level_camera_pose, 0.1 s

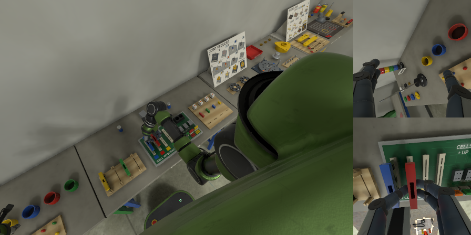R -131 826 382, 9 99 -5, 78 -4 62, 10, tips 0 -14 145, 12 14 146, -12 13 147. L -673 679 -27, -75 62 22, 60 78 -17, 126, tips 0 75 145, 12 -74 147, -12 -74 147. Base. Head -37 57. Camera 927, 0 84 54, 100 0 0
R467706345509599495578496562010t500500500i500500500m500500500 L332670243425562522560578483126t500500500i500500500m500500500 B500500500 E500500

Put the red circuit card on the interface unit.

R467708346509599495578496562000t500526486i500479491m500477490 E501500
